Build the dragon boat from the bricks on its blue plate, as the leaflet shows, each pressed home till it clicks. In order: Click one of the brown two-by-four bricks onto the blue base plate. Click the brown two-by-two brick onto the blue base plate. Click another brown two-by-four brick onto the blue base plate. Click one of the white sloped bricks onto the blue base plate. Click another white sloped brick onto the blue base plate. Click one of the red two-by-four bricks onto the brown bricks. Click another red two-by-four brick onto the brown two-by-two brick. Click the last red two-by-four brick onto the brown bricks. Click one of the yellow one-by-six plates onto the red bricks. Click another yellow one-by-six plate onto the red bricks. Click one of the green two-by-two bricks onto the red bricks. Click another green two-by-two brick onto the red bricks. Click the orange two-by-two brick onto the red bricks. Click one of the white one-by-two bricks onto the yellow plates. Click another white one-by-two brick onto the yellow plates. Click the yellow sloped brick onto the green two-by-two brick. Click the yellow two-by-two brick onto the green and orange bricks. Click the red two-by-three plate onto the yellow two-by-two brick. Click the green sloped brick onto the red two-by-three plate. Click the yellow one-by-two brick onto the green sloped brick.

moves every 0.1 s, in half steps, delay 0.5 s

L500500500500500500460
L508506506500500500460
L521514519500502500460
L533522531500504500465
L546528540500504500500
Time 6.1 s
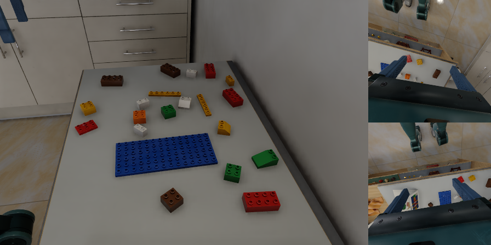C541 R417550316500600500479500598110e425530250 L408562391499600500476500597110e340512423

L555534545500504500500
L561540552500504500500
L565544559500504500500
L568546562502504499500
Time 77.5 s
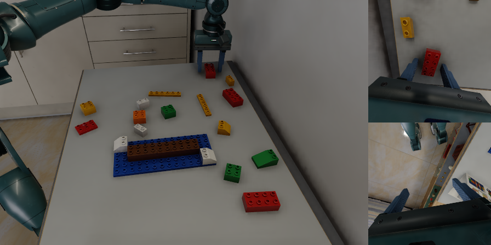C541 R402550273500600500573500568110e349529233 L522615442500600499400500493057e449550432

hold
hold
hold
L500488500
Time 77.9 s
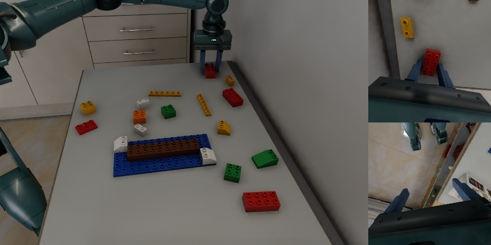C541 R402550273500600500573500568110e349529233 L523615442500600499400500493032e449550432

L500474500
L501462502
L502458499
L496456489500508500500
L488458475500518500500
L478470459500524500500
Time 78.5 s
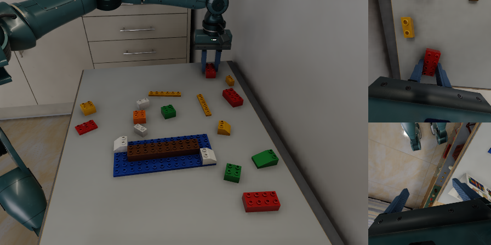C541 R402550273500600500573500568110e349529233 L523613442499600499400499494031e449550432

L474486447500526500500
L471496438500528500500
L468498433498530501500
L464498430498532501500
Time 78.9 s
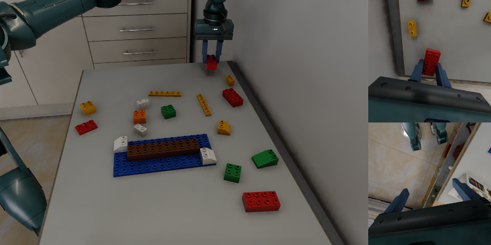C541 R402550273500600500573500568110e349529233 L522604440500600499400500497031e447547433

L464496428498534501500
L463496426500536500500
L462496422500536500500
L461498420499538503500
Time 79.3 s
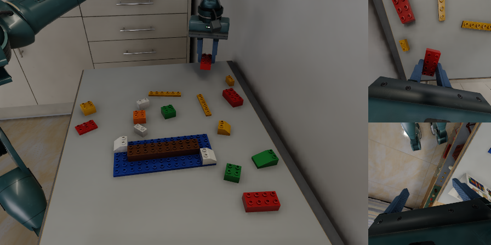C541 R402550273500600500573500568110e349529233 L517601429500600500401500517031e441543436

L460498421499538503500
L459498419498538501500
L459496419500538500500
L461496418500538500500
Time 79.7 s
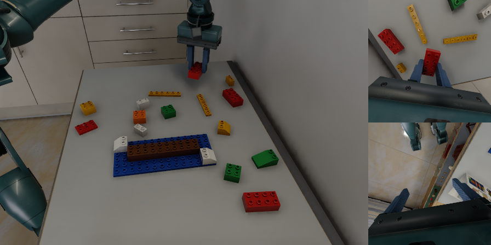C541 R402550273500600500573500568110e349529233 L509601414500600500409500541031e437540437

L461498418500538500500
L461500418498536501500
L461500420499536503500
L463498424501534502500e537532484
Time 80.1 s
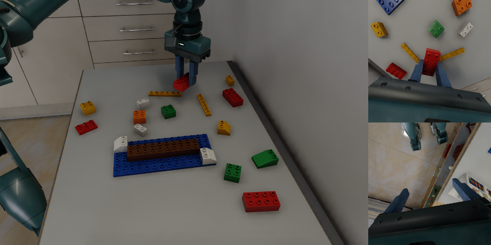C541 R402550273500600500573500568110e349529233 L500600397500600500423500564031e437540437

L463496426500534500500
L464496430498532501500
L465496431498530501500
L468498435500528500500
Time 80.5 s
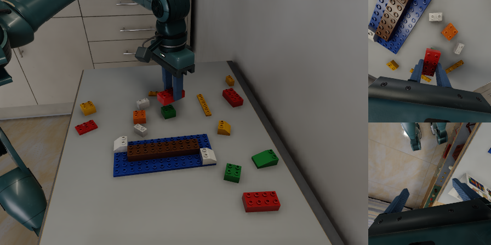C541 R402550273500600500573500568110e349529233 L492600380500600500443500582031e442543435

L470498440500524500500
L471498444500518500500
L473500448500512500500
L479510454
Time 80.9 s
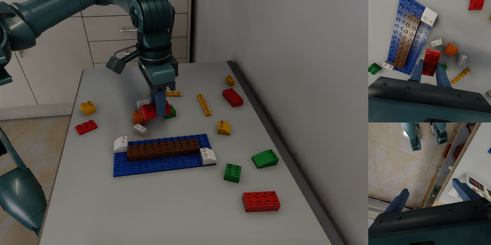C541 R402550273500600500573500568110e349529233 L484599365499600500465500594031e451551430

L484520465
L491528480
L498530492
L499524498
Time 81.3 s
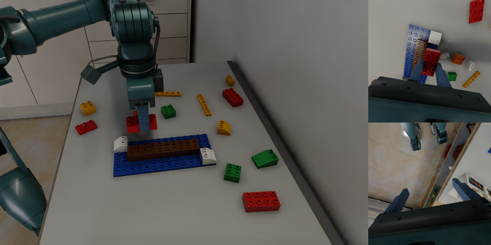C541 R402550273500600500573500568110e349529233 L478598353500600500480500598031e460561422

L500516500
L501508502
L503504501
hold
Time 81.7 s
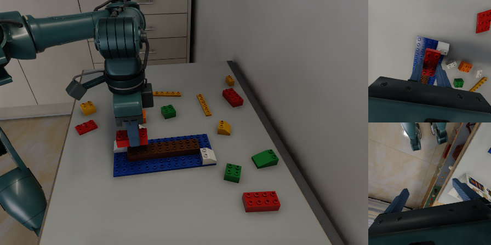C541 R402550273500600500573500568110e349529233 L475603347500600500481500598031e462565418

hold
hold
L500504500500502500500
L501508502
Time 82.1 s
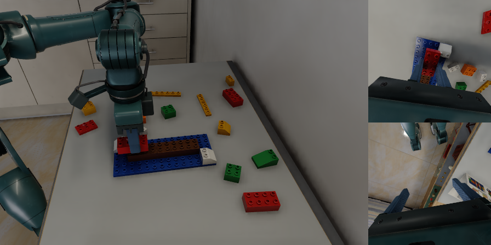C541 R402550273500600500573500568110e349529233 L475606347500600500481500598031e462565419

L501508502
L500506500
L500506500
L500508500
hold
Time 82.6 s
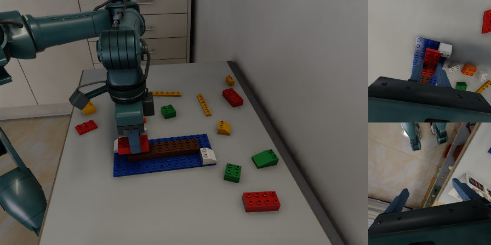C541 R402550273500600500573500568110e349529233 L475606347500600500482500598031e462565419

L500508500
hold
hold
L500504500
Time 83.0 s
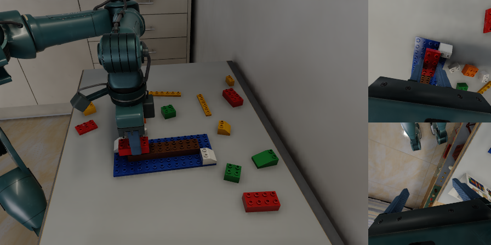C541 R402550273500600500573500568110e349529233 L476607347500600500482500598031e461564419

L502498499
L502500499
L500502500
L498506501
L498508501
L498510501
hold
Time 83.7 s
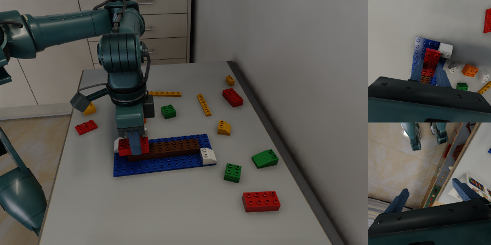C541 R402550273500600500573500568110e349529233 L476607347500600500482500598031e462565419

hold
L498514501
L500518500
L500522500
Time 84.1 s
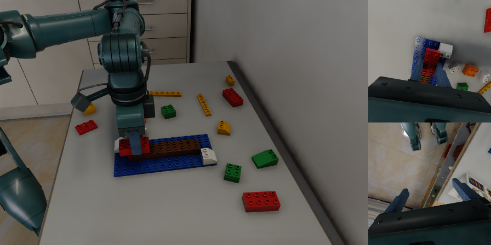C541 R402550273500600500573500568110e349529233 L476607347500600500482500598031e461564419

L500520500
hold
L500520500
hold
hold
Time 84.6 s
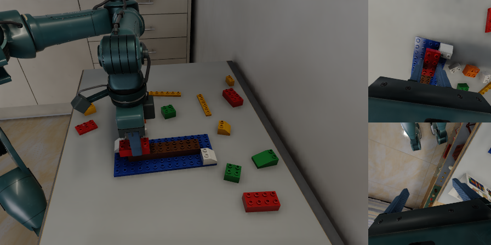C541 R402550273500600500573500568110e349529233 L476608347500600500482500598031e461564420

L500514500
L500506500
L500502500
L500496500
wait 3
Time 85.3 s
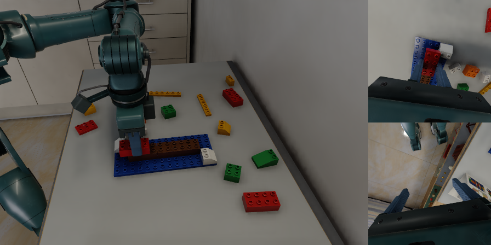C541 R402550273500600500573500568110e349530233 L476608347500600500482500598031e461564419

L500496500500500500500
L498496501
hold
L500498500
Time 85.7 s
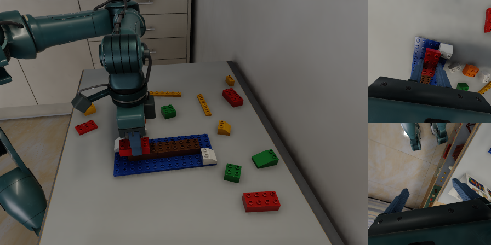C541 R402550273500600500573500568110e349529233 L476608347499600500482500598031e462565419

hold
hold
L500504500
L500510500500500500521
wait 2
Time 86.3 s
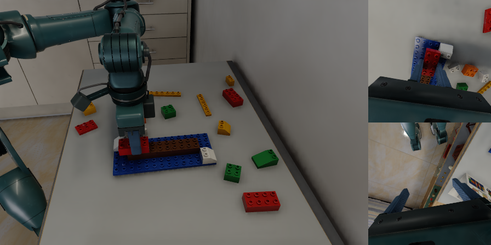C541 R402550273500600500573500568110e349529233 L476607347499600500482500598031e462565419

hold
L500498500
L500484500
L500468500
L500454500
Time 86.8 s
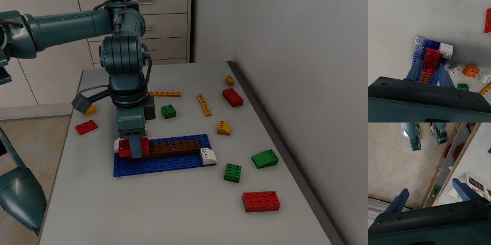C541 R402550273500600500573500568110e349529233 L476608347499600500482500598050e462564419

L498450501
L500466500
L500488500
hold
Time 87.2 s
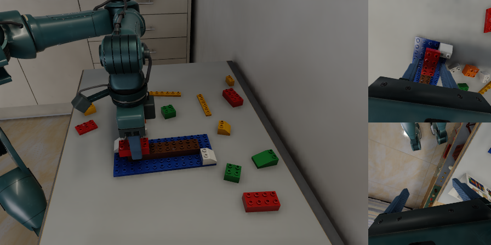C541 R402550273500600500573500568110e349529233 L476606347499600500482500598052e462565419

hold
L512502511500510500503
L526504521500520500500
L536502533500526500500
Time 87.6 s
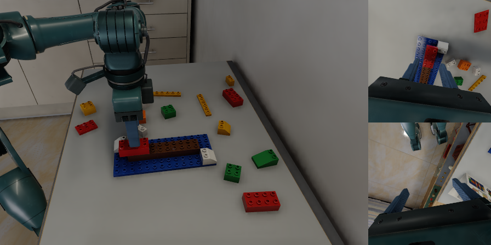C541 R402550273500600500573500568110e349529233 L476598347499600500482500598052e463565417

L542502539500528500500
L548502545500530500500
L553502548500532500500
L558502555499536498500
